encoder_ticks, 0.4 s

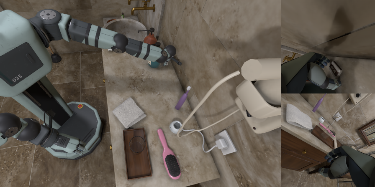R joints 104 39 75 131 63 35 -22, 442 -90 98, 5 2 -100, 94 34 6, 29, tips 12 19 105, 18 60 105, 3 60 105, -11 61 102. L joints 82 28 -11 17 45 -53 34, 492 640 23, -14 1 -99, 21 -98 -4, 59, tips 13 -4 104, 18 -75 105, 3 -75 105, -11 -75 102. Torso joints 719. Camera 698 -86 737, -24 48 -84, 84 54 7
3229,2489,2897,3542,2769,2441,1794,29,12,19,105,18,60,105,3,60,105,-11,61,102,2978,2371,1924,2236,2562,1443,2431,59,13,-4,104,18,-75,105,3,-75,105,-11,-75,102,719

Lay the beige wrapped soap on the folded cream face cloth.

3228,2488,2896,3540,2769,2441,1793,29,13,19,105,18,60,105,3,60,105,-11,61,102,2951,2373,1899,2226,2505,1430,2493,59,13,-4,104,18,-75,105,3,-75,105,-11,-75,102,719
